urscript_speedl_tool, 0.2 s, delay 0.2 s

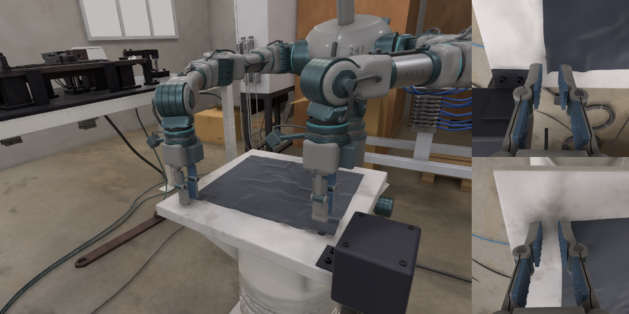R -128 311 574, 1 100 -1, 54 0 84, 18. L 135 275 428, 1 100 1, 59 -1 81, 18. Base. Camera 987, -2 36 93, 100 7 0

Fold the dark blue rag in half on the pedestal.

speedl(in_tool([-0.010, 0.048, -0.083, -0.06, 0.01, 0.00]), a=5) # right
rq_move(206) # right
speedl(in_tool([0.000, 0.000, 0.000, 0.00, 0.00, 0.00]), a=5) # left
rq_move(207) # left
set_base([0.000, 0.000, 0.00])
